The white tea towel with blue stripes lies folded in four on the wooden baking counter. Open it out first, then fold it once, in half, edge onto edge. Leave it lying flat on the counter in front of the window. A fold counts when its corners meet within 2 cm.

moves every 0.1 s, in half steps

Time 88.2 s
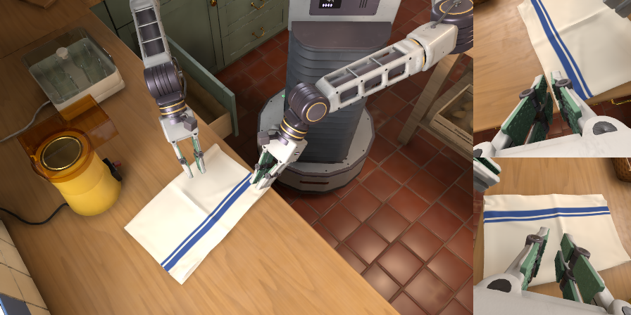C559 R463706373525578442410497457020e428657503 L503712363454580462437501578008e621654433

R575514582511476499500 L478524524512518488500
R568516572509478500500 L493530512506508495500
R553522554506484499500 L505526502
R533530537504490500500 L513520494
R514538520 L514518491
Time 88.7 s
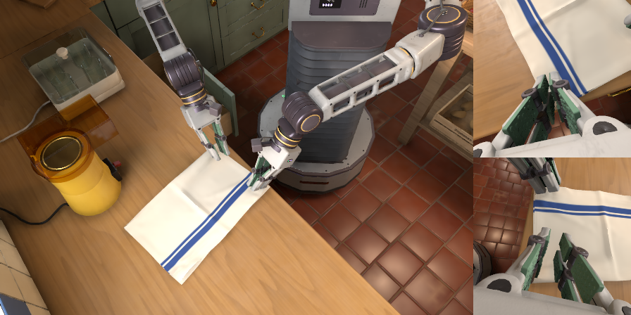C559 R476713387532581451417499445018e425661511 L502720364455584469442500582005e615660434

R500536513502498499497 L513514494
R486524518
R478510524
R475504526
R476500525
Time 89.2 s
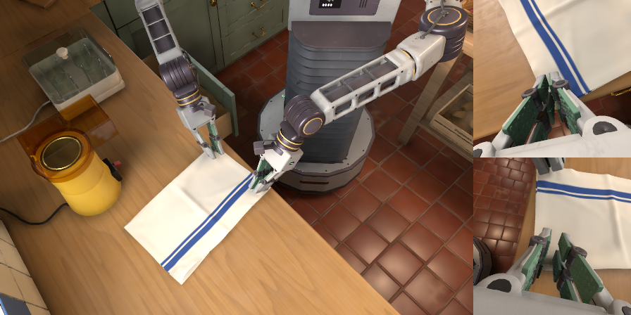C559 R470718392533581451417500444015e424664516 L503721363455584469442500582005e616661433

R478500524
R482492518 L504492505
R491468509 L506470508
R498450496501502502510 L513450514500500500504
R500446478503506501500 L532442516
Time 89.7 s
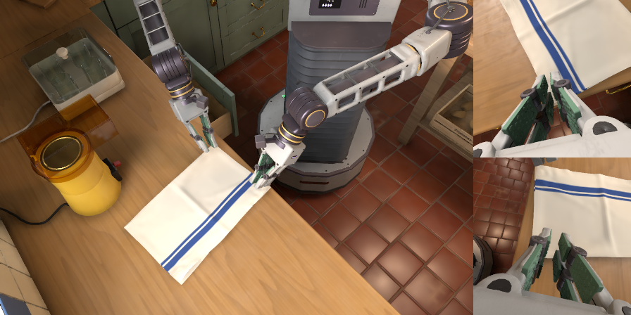C559 R467712393532581451416500445017e424665520 L505714365455584469442500582009e618658433

R498460454504514503528e509470449 L554448516500500500510
R494480432506522504500e515464426 L578458514498498501500
R491490416506528504524e523462414 L594466510498496501510
R488498410506530504500e531464407 L603468511500496500500e592470502
R488496410506530504528 L602468513500496500509
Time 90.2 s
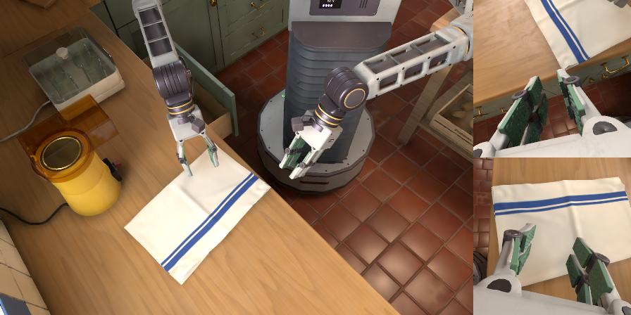C559 R464709372519585451406501465063e428656501 L528705368456583466440500580029e641648432

R489496412506530504500 L600466514
R490498414506530504529 L599468512500498500509
R491502416506532504500 L601468511501496502500
R499506423504528503513 L601470511501496502510
R511518439501516502500e553498430 L601468511500496500500e581492530
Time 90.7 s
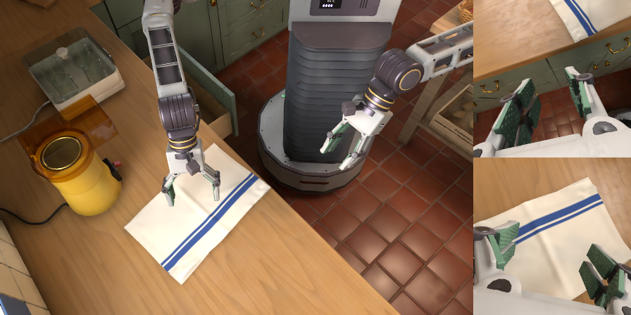C559 R462710349505588454400501491100e442651478 L554697371455582464437500578051e667644438

R519528457499506503500 L597470513502496499508e574492533
R523532474 L592470511
R522526485 L580476510500498500503
R511512495 L554482507
L531488505500498500500
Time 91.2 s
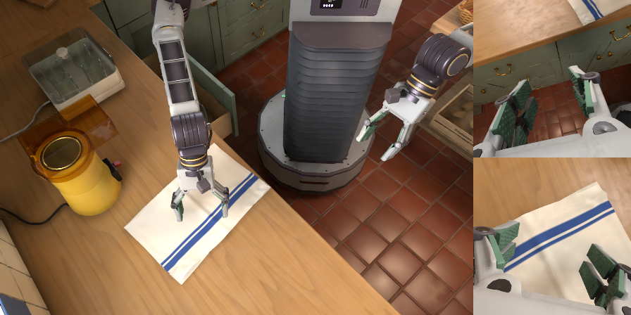C559 R466717343504588453400500492100e448652470 L574691373456582463435500576060e685643447

L512494503
hold
hold
hold
L504498503
R500498500 L503498501
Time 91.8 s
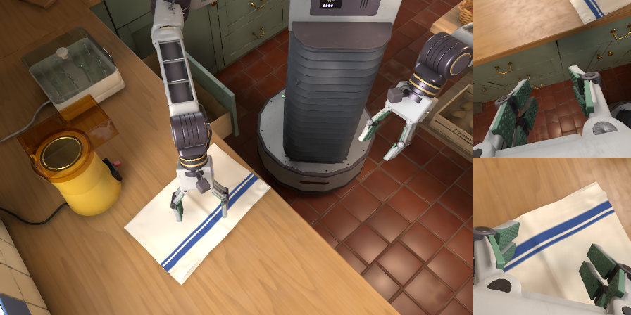C559 R466717343504588453400500492100e448652470 L575691373456582463435500576060e686643448

R499498498
hold
L501498502
hold
hold
R502508504
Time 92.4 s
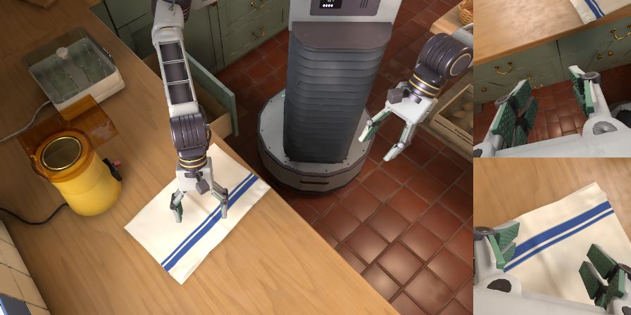C559 R466717343504588453400500492100e448653469 L575691373456582463435500576060e686644448

R501522502
R501528502
R503522501
R504510503
hold
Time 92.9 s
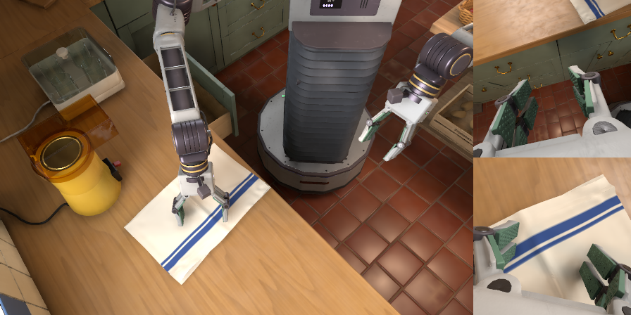C559 R466722343504588453400500492101e448655469 L575691373456582463435500576060e686644448

hold
hold
R510502484498502501500
R523500465494504501500
R534498450489506501500
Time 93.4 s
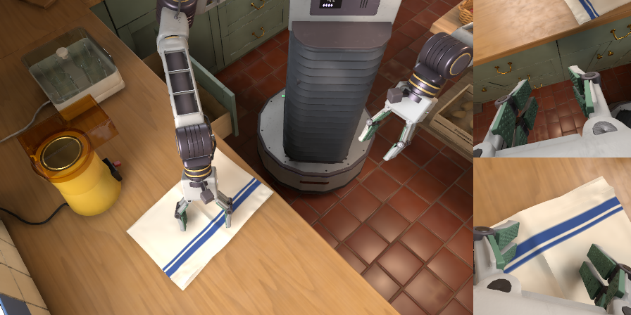C559 R468722338503587450400500494101e451656466 L574691373456582463435500576060e686644448

R538498446489506501500
R542498444489506501500
R545498445487506500500
R546496447485506501500
R549498445485506501500
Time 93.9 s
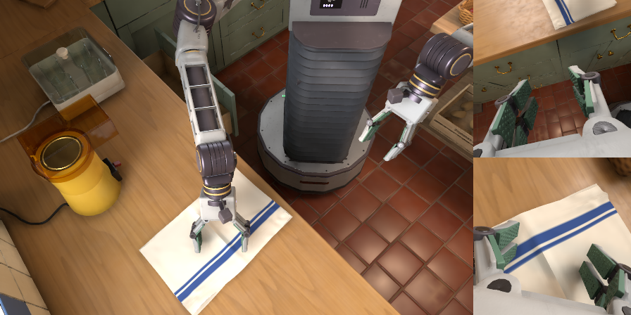C559 R479722322500581442400500500100e463658456 L575691373456582463435500576060e686644448

R552498446487506500500
R550498447487506500500
R550498447486506502500
R549498450487508502500
R544498459488506499500
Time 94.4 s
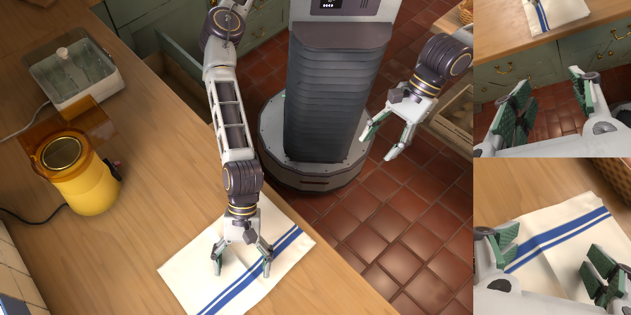C559 R492721307496575434400500506100e481663446 L575691373456582463435500576060e686644448

R534498468489504501500
R519498484
hold
hold
hold
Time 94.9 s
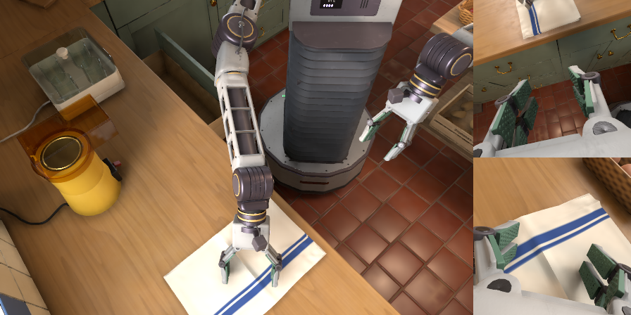C559 R495721304495572431400500507100e489666444 L575691373456582463435500576060e686644448

R501470506
R500444509
R501436521
R502448537
R500456542e459456522
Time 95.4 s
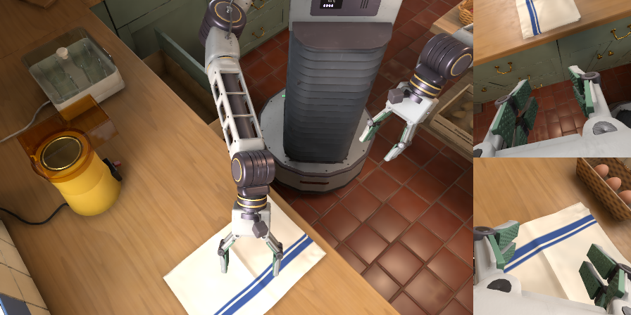C559 R495710308495572431400500507100e482658447 L575691373456582463435500576060e686644448

R500460547499500498503
R503466556
R503472565
R503470572
R504468582
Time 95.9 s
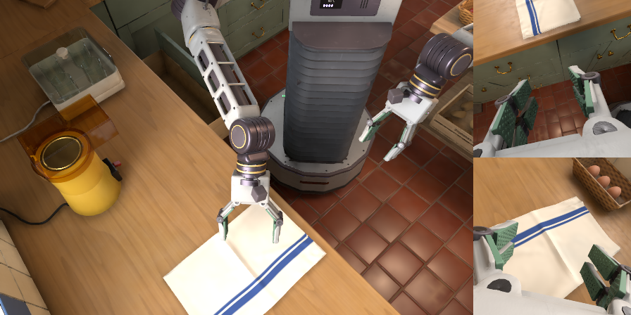C559 R496701324495571430400500507103e466644457 L575691373456582463435500576060e686644448

R505466589503500501503e453460549
R505464593
R506462595
R505462598
R506462595502500499503
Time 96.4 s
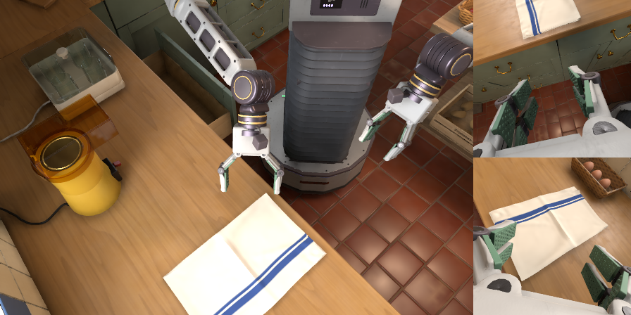C559 R497692350495572430400500507108e451635474 L575691373456582463435500576060e686644448

R505464593
R504468582
R504476558
R503486534
hold
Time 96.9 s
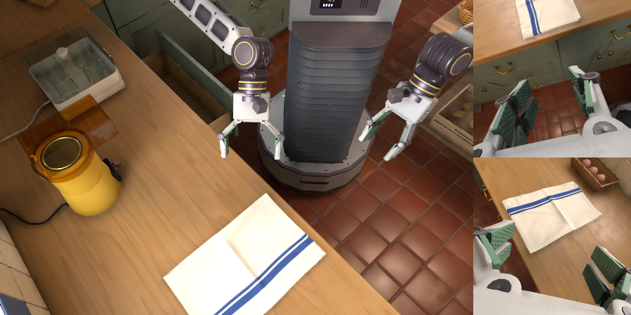C559 R498686366495572431400500507109e442634487 L575691373456582463435500576060e686644448

hold
hold
R502496504
hold
hold
hold
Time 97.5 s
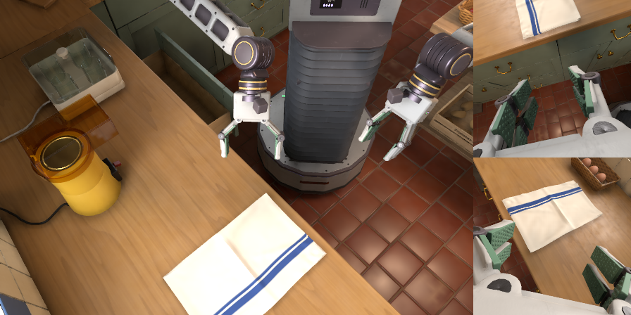C559 R498687366495572431400500507109e442634487 L575691373456582463435500576060e686644448

hold
hold
hold
hold
hold
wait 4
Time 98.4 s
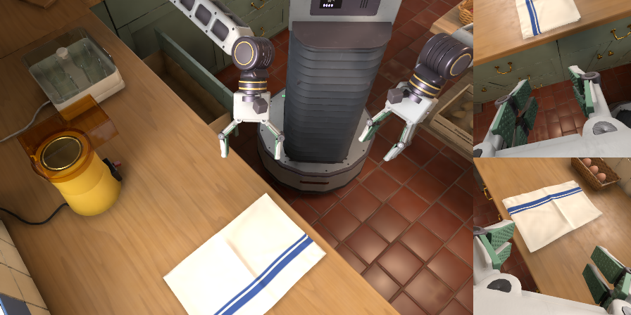C559 R498687366495572431400500507109e442634487 L575691373456582463435500576060e686644448

done
